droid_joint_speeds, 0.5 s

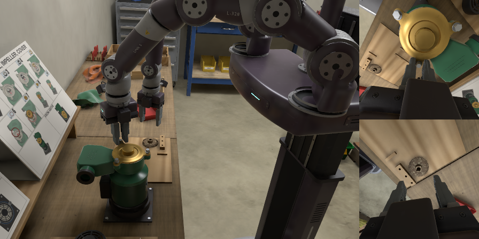R joints 23 46 48 79 3 6 -81, 371 -317 113, 0 0 -100, 83 -56 0, 60. L joints -28 58 21 61 1 41 137, 502 -47 219, -1 0 -100, 94 33 -1, 17. Torso joints 907. Base. Camera 531 716 732, -23 -83 -50, -97 23 6

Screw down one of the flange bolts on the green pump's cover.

[0.00, 0.00, 0.00, 0.00, 0.00, 0.00, 0.00, 0.36, 0.00, 0.00, 0.00, 0.00, 0.00, 0.01, 0.10, 1.00, 0.000, 0.000, 0.000, 0.000]
